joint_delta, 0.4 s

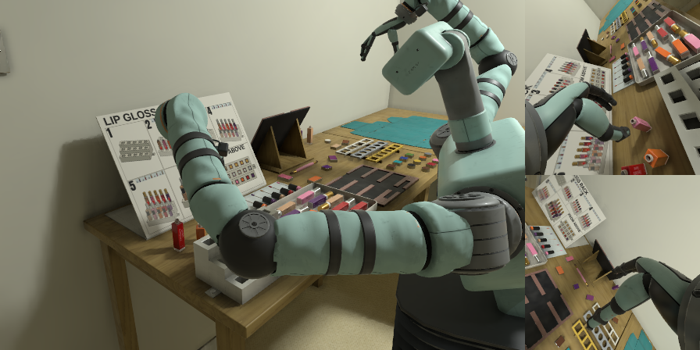R joints 82 137 -17 98 164 -113 51, 377 -416 363, 0 0 -100, 100 0 0, 81, tips 13 -10 103, 18 89 104, 3 89 105. L joints 98 56 -42 80 137 -102 -3, 629 128 130, 0 0 -100, -14 99 0, 44, tips 13 -11 104, 18 -68 105, 4 -67 105. Torso joints 70. Base. Camera 225 791 466, 37 -85 -37, -92 -40 0

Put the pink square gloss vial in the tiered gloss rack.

R499500500500500500500500 L474494503512478519484494t500496500i500502500m500502500
